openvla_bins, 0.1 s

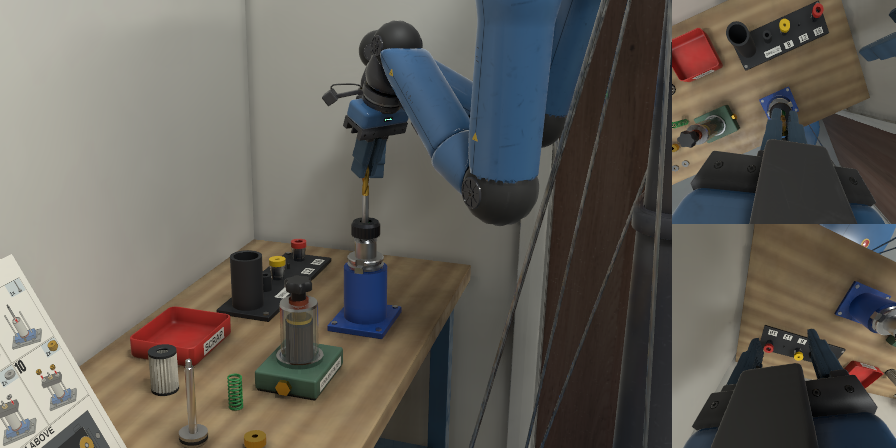R 70 -112 1673, -4 94 34, 16 34 -93, 65. L 47 -95 1443, -21 80 57, 81 -19 56, 11. Camera 645, -1 -95 -31

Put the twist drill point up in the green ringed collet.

128 128 128 128 128 128 176 128 130 129 128 128 128 1
